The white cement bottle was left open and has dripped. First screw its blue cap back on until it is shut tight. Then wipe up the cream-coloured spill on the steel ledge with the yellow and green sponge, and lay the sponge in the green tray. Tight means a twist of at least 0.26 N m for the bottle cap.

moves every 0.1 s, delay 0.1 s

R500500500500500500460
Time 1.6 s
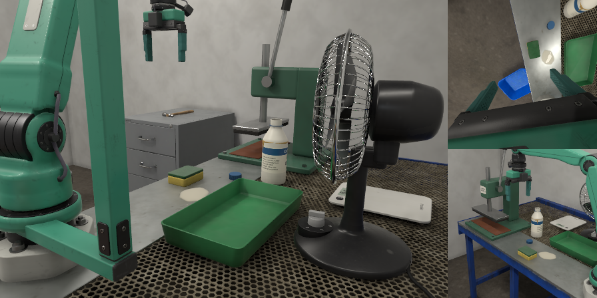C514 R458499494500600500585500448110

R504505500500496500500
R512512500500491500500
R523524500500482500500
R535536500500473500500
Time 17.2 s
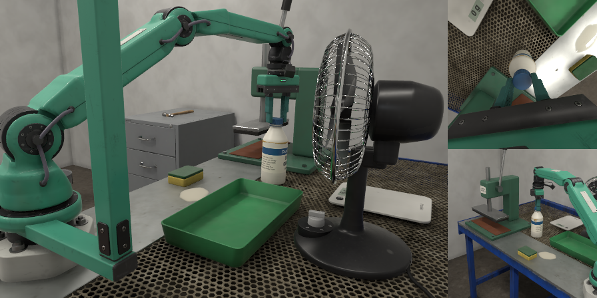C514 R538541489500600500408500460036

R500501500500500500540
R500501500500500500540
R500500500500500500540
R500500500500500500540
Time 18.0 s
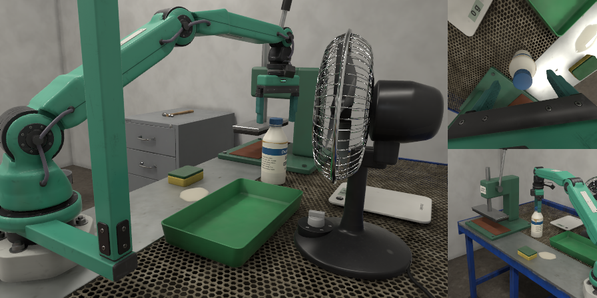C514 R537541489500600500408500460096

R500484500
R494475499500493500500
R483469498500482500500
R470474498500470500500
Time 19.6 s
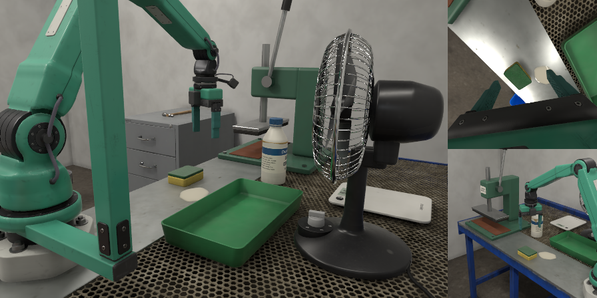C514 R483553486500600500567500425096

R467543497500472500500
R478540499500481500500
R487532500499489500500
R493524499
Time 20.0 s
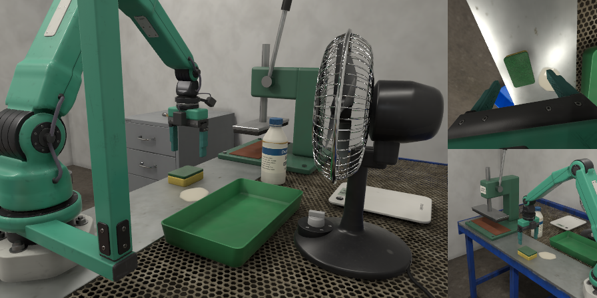C514 R474566485500600500584500446096

R496514499500497500500
R498507500500499500500
hold
hold
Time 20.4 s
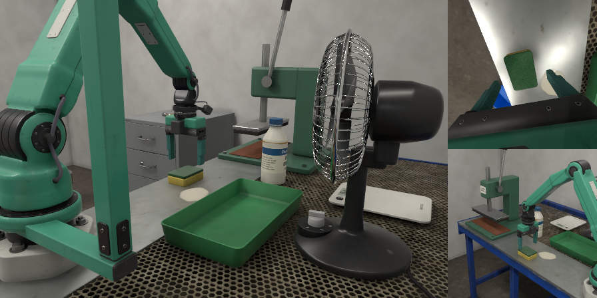C514 R473570485500600500585500448096

hold
R500508499
R500516498
R499524498500499500500
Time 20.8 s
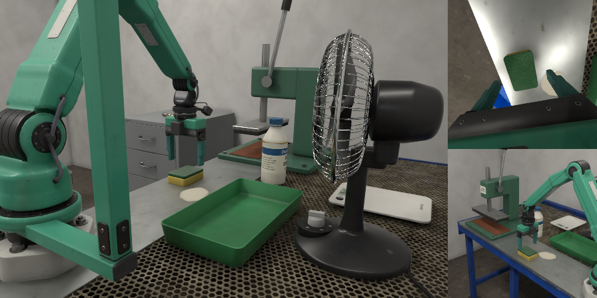C514 R473572485500600500585500448096

R498527499
R498526499
R498521500
R499513500
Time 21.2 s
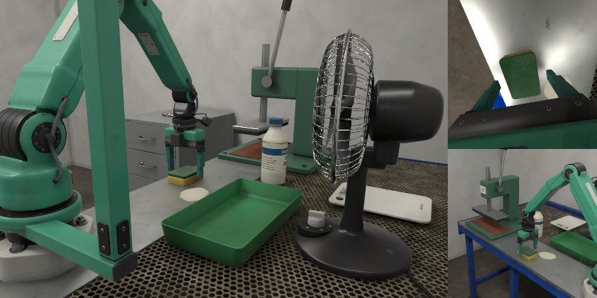C514 R472580485500600500586500448096

hold
hold
hold
hold
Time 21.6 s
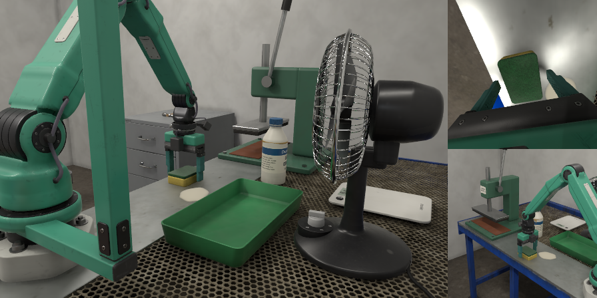C514 R472582485500600500586500448096

R500500500500500500460
R500500500500500500460
R500500500500500500460
R500500500500500500460
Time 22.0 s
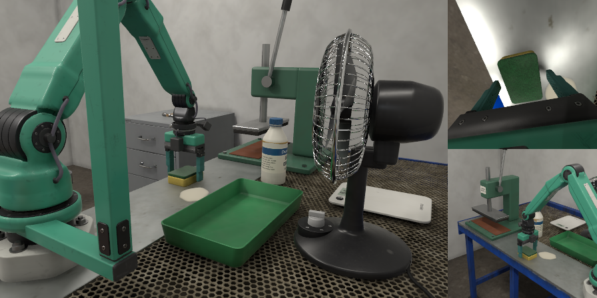C514 R472582485500600500586500448073

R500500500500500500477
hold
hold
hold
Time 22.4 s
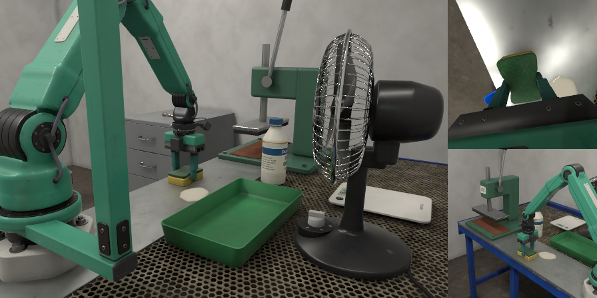C514 R472582485500600500586500448052

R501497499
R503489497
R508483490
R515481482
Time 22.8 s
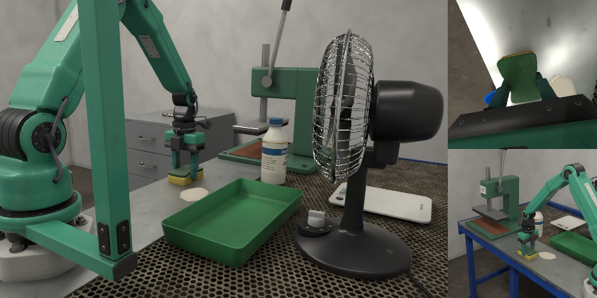C514 R473579484500600500586500448052

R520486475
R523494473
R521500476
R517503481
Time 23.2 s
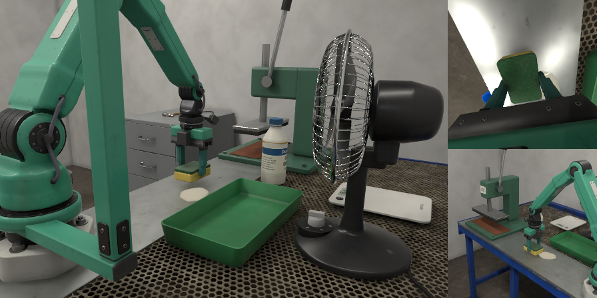C514 R480576476500600500586500448063

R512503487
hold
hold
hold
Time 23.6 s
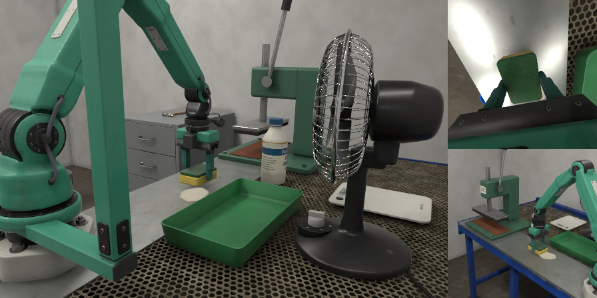C514 R483577473500600500586500448065

R500501500
hold
hold
hold
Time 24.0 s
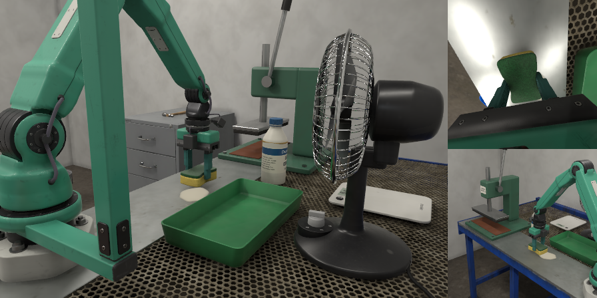C514 R483577472500600500586500448052

R499507498
R497514495
R494517488
R490515482
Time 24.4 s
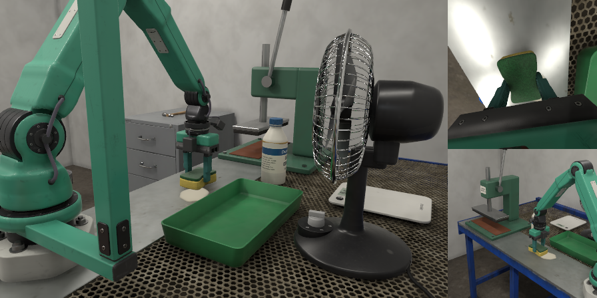C514 R482580471500600500586500448052

R486510476
R483506472
R481504469
R479502467
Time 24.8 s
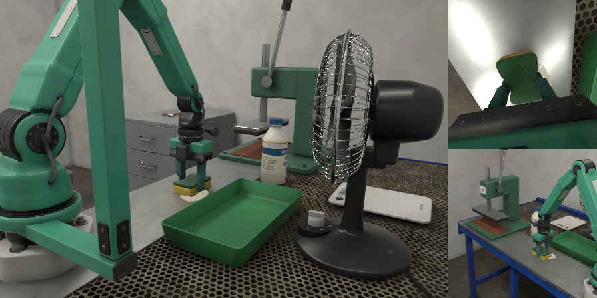C514 R477583463500600500586500448052

R478501466
R480501466
R493501468
R508502472
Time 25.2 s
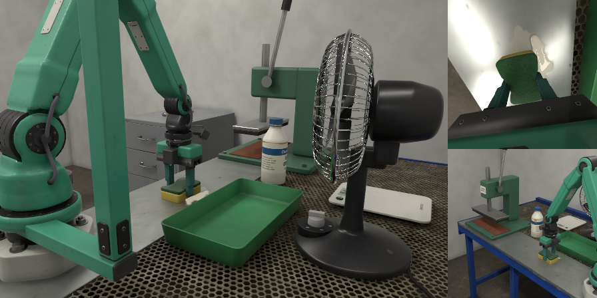C514 R472582453500600500586500448052

R520502476
R526502481
R527502495
R526501511
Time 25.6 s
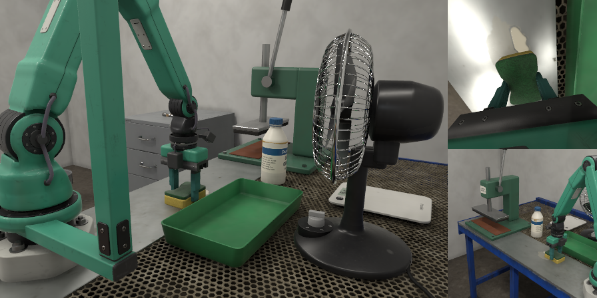C514 R479583447500600500586500448052

R525501524
R523501531
R521501534
R520502534500500500500
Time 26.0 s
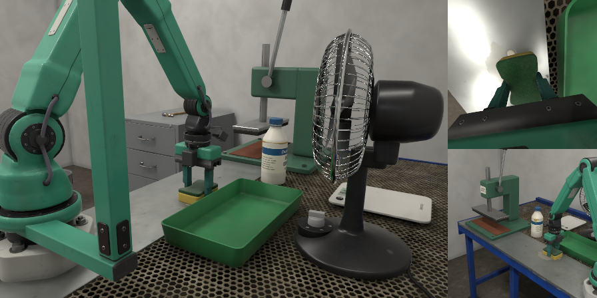C514 R486583455500600500586500448052

R519502531
R516501527
R511501519
hold
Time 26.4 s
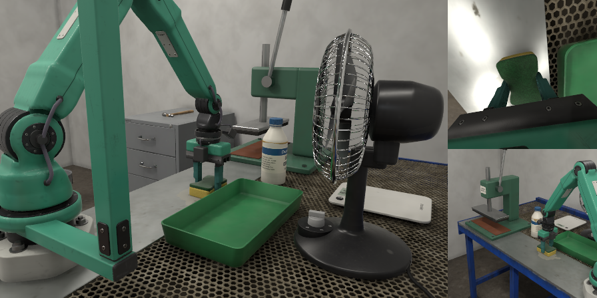C514 R491583463500600499586500448052

hold
hold
hold
hold
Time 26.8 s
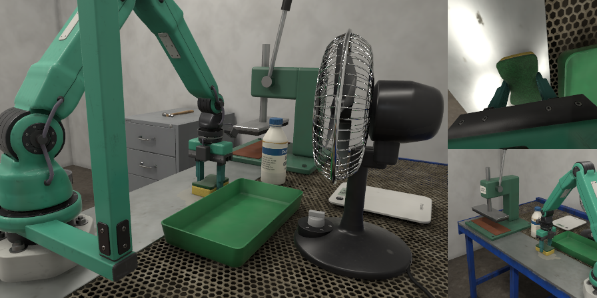C514 R492583464500600499586500448052

R502491499
R503479496
R504464492
R505455486
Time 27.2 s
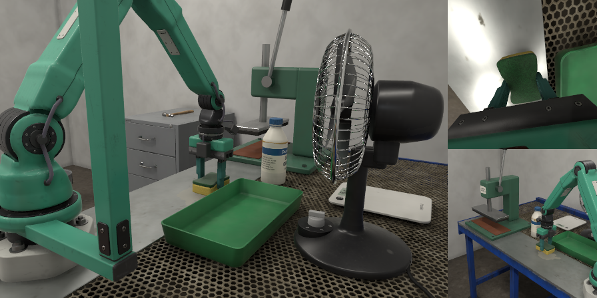C514 R492577463500600500586500448052

R509455472
R515461457
R520475444
R523488435
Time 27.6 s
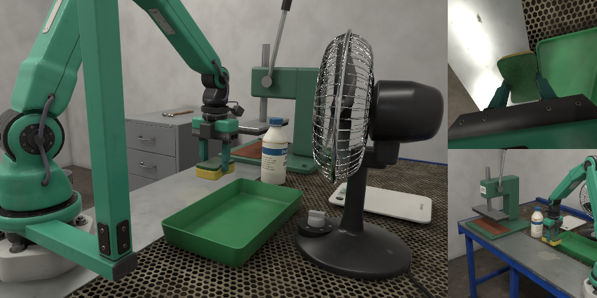C514 R497564452500600500586500448052

R526495431500500500500
R528499430
R526505435
R523514442
